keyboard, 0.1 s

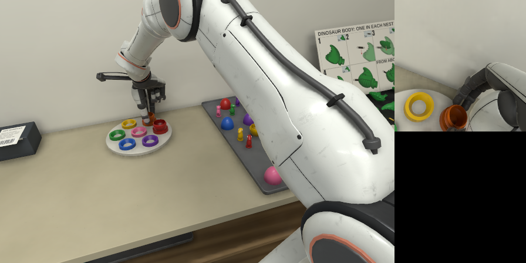R -216 472 857, 0 100 0, -1 0 100, 44, tips 20 33 176, 34 98 178, 9 98 178, -15 61 80, -31 60 72. Base. Camera 521, -3 55 84, 100 6 0

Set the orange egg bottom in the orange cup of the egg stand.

> d1 r2 s1 z4 thumb 1 -2 0 index 0 1 0 middle 0 2 0
